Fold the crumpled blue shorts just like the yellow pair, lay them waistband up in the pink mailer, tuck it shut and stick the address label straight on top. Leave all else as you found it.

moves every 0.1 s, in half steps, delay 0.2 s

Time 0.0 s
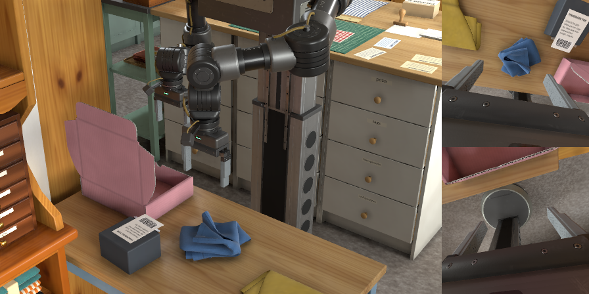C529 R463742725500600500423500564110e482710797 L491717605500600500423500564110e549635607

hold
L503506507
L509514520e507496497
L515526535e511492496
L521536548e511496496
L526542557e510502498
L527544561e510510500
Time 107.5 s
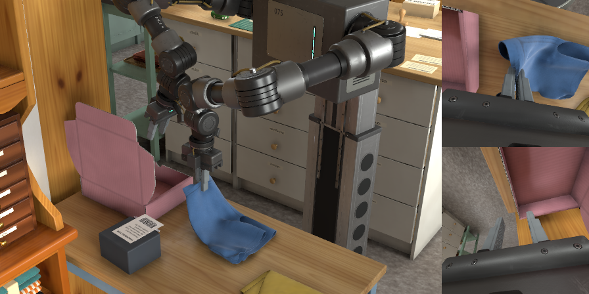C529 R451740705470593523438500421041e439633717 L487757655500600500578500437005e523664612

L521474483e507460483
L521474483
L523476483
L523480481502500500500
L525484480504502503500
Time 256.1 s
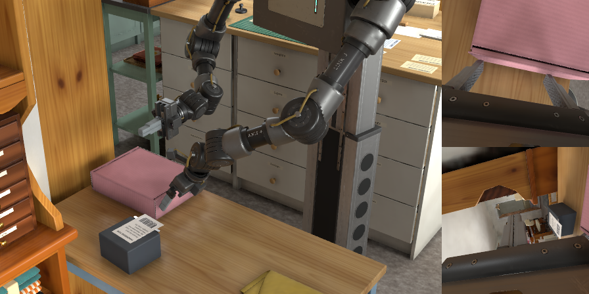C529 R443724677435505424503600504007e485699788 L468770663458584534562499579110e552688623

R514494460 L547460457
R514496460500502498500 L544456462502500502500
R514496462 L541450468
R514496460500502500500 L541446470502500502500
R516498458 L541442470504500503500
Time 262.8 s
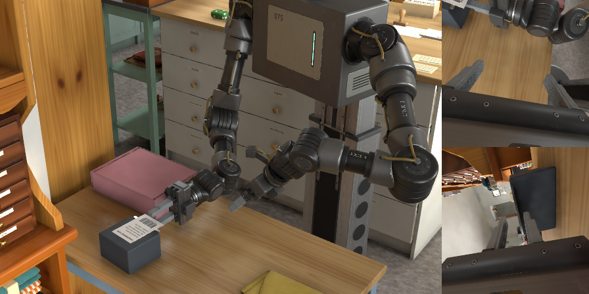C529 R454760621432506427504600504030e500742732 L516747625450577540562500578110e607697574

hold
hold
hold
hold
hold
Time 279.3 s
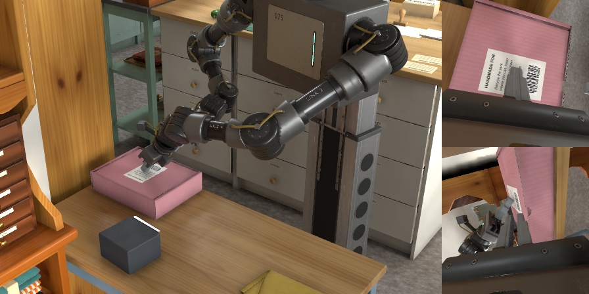C529 R462757717442528423517596522009e485714823 L442763693453580537561499579000e527704633

R500514500 L512488516
R500514500 L517494523
R500514500502500498500 L522500526
R500514498 L520504525
R500514498502500498500 L517508521
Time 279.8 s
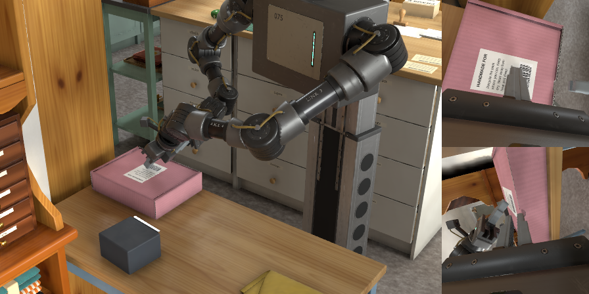C529 R462761717442529424518596523009e485714823 L445762697453580537561499579000e528704634

R502514500 L510510514
R502514500502500498500e495502495 L503510505
R502516500 L500508500
R500514500502500498500 L500506500
R500516500
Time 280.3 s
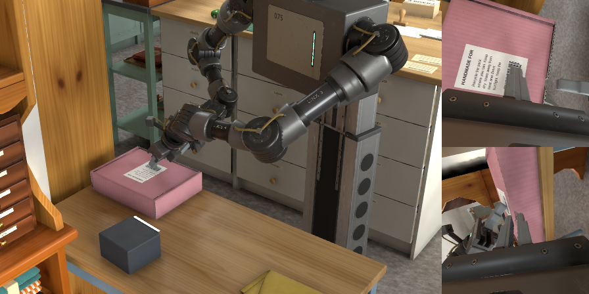C529 R462764717443531424519595525009e485715822 L447763701453580537561499579000e529707635

R500514500502500498500
R500514500
R498514500502500498500
R498514500
R498512500
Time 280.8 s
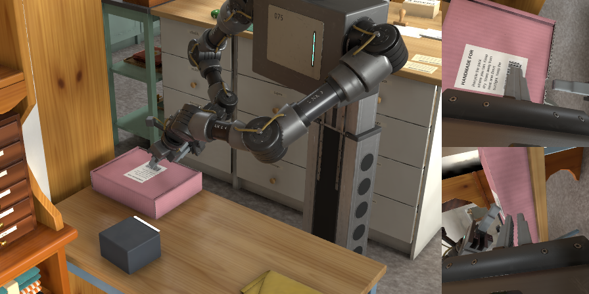C529 R462768717443533425520594526009e485717821 L447763701453580537561499579000e529707635

hold
hold
hold
R497500495 L502492498500500500540
R495502493 L507480495500500500540
R493502491 L519466485500500500540
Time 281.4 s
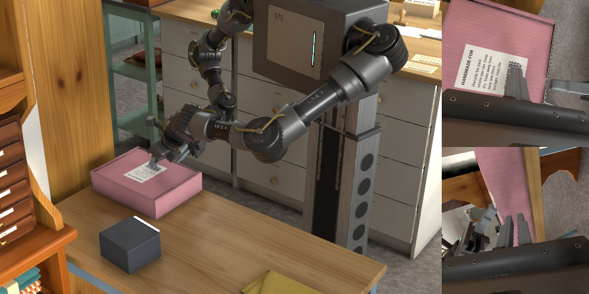C529 R462770717443534425521594527009e486717820 L447763701453580537561499579000e529707635

R495500491 L530460476500500500540e506490462
R496500489 L537458469500500500540
R495500491 L539462468500500498540
R493500493 L542466464500500498540
R493500493 L542466464500500500540
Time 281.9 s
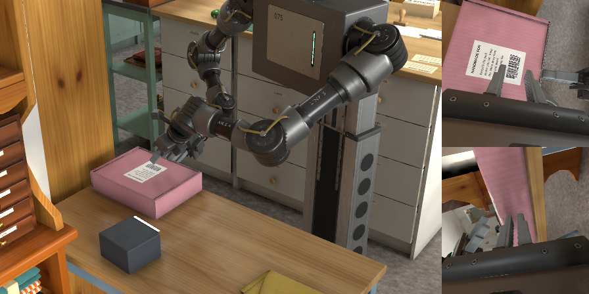C529 R460770714443534425521594527009e485718819 L453755696452580537561500579042e531706627

R493500493 L544466464500500500540
R493498493 L544466464
R493500493 L544472462
R495500493 L546478461e520480446
R495500493 L548484461e521470441
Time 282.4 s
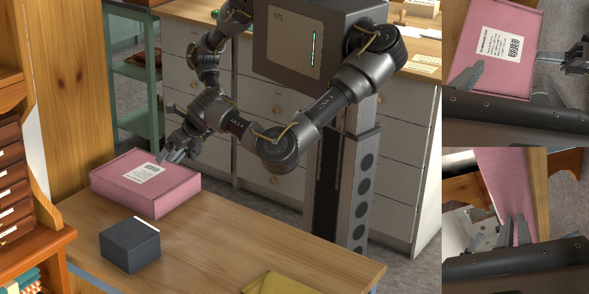C529 R458770712443534425521594527009e484719818 L465746687452580537561500579110e537705616

R495498493 L550486461e525474445
R495500495 L550486461e527470443
R497500495 L549486459e529470444
R495500495 L548488461e532478452
R495500495 L548490463e535486457
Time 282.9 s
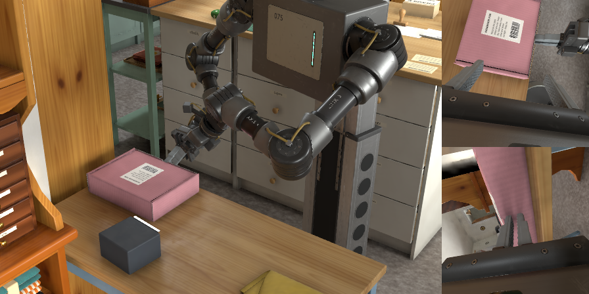C529 R457770711443534425521594527009e483719817 L478741677452580537561500579110e543699602

R495500495 L550488465e536472451
R497500493 L552486463e535464453
R497500493 L552486461e541474456
R497500493 L550488463e544486460
R497500491 L550488461
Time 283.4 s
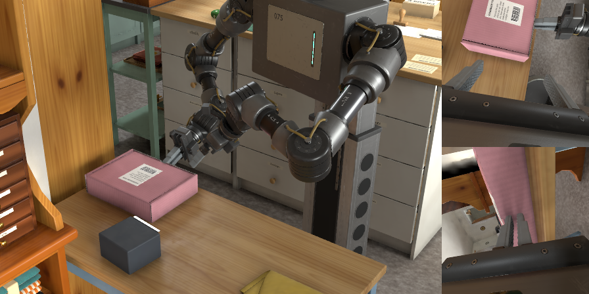C529 R456770710443534425521594527009e483720816 L491738667452580537561500579110e553692589

R497500491 L550488461
R495500491 L550486461
R495500493 L548486461
R497500495 L548486461
R497500495 L548488465
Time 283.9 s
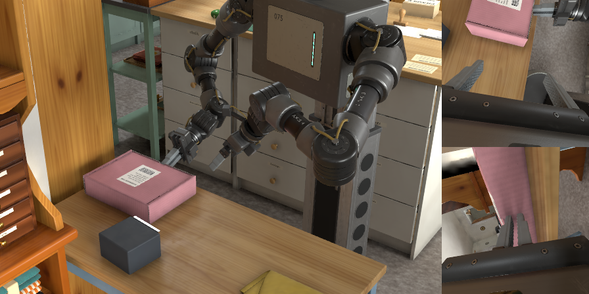C529 R455770708443534425521594527009e482721815 L504734657452580537561499579110e566689579

R497500495 L541490470
R497500495 L530492478
L514496490
L505500497
hold
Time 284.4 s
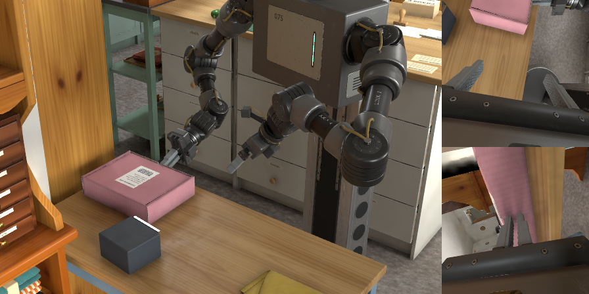C529 R454770706443534425521594527009e482721814 L516731649452580537561499579110e580685572

hold
hold
R503492505
R509486509
R514478516
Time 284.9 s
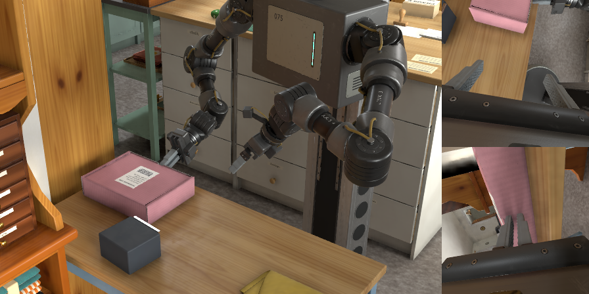C529 R454770706443534425521594527009e482721814 L516731648453580537561499579110e581685572

R517472521
R517468521
R517470521
R514476516500500500500
R510484514
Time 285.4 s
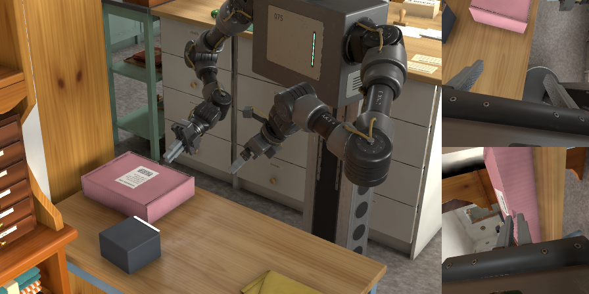C529 R458763711443534425521594527009e482718818 L516731648453580537561499579110e581685572

R503490507
hold
R500500500
hold
R500498500500500500540
R500488500500500500540
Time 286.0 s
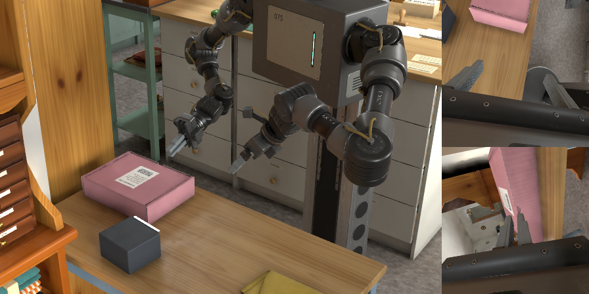C529 R459760714443534425521594527009e483715821 L516731648453580537561499579110e581685572

R500476500500500500540e490490500
R500462500500500500540
R500452502500500500540
R498446502500500500540 L500500500
R498448502500500500540
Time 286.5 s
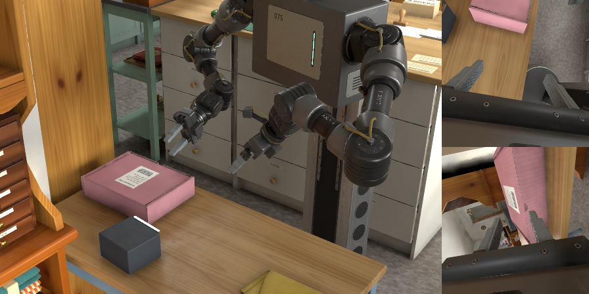C529 R459754714443534425521594527057e481713822 L516731648453580537561499579110e581685572

R498456500500500500532
R498468500
R498482500
hold
hold
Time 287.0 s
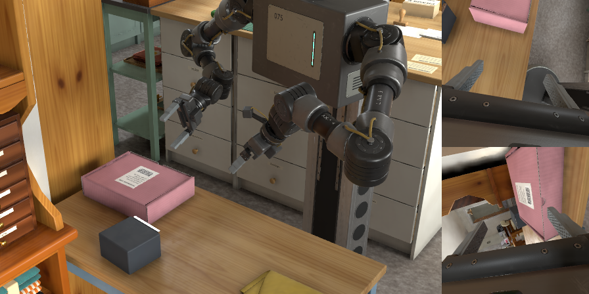C529 R459743714443535425521594527110e479709824 L516731648453580537561499579110e581685572

hold
hold
hold
hold
hold
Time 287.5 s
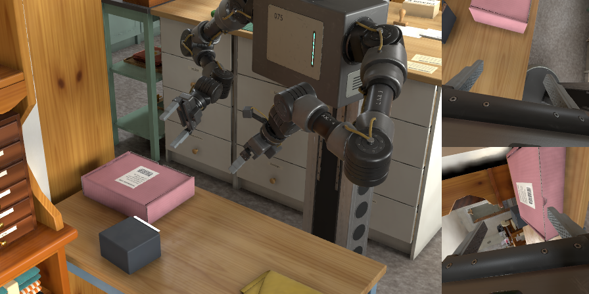C529 R459743714443534425521594527110e479709824 L516731648453580537561499579110e581685572

hold
hold
hold
hold
hold
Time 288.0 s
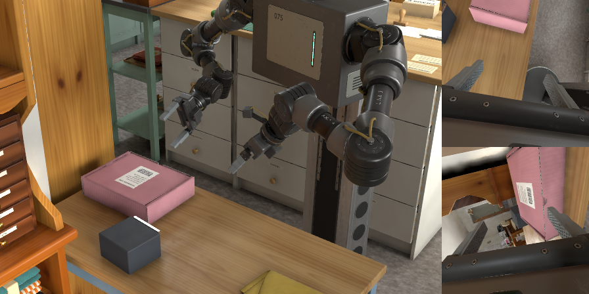C529 R459743714443534425521594527110e479709824 L516731648453580537561499579110e581685572

done
